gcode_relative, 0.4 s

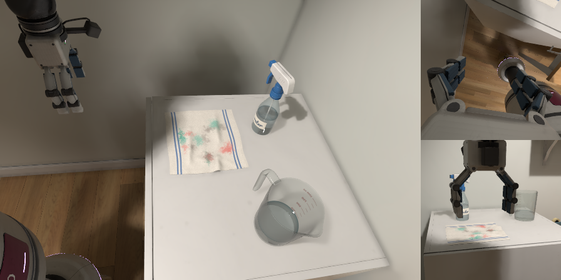R 239 370 1043, 0 0 -100, 10 -99 0, 110. Camera 451 -98 1470, 18 57 -80, 98 -15 11

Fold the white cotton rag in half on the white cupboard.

G91 G1 X65.1 Y-11.8 Z-11.5 A0.1 B0.1 C22.8 S58.8
